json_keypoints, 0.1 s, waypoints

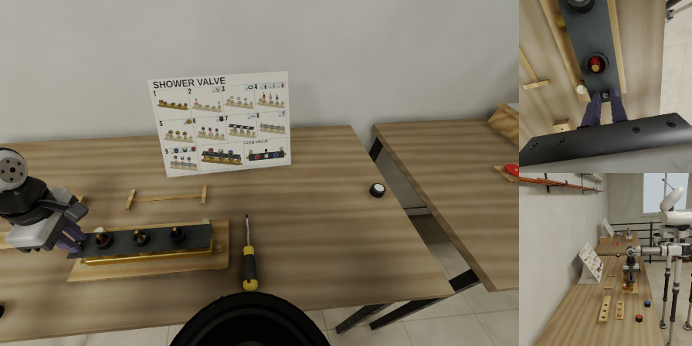R 511 366 100, 0 2 -100, -100 -1 0, 17. Base. Head -6 47. Camera 249 -8 558, 68 -7 -73, -10 -100 0
{"arm": {"points": [511.6, 364.2, 219.7, 529.8, 366.4, 99.7, 492.7, 366.0, 99.8]}, "base": [0.0, 0.0, 0.000], "head": [-0.099, 0.819]}

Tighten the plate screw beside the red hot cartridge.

{"arm": {"points": [511.7, 363.8, 219.7, 521.5, 365.8, 99.7, 501.4, 365.8, 99.7]}, "base": [0.0, -0.2, 0.000]}
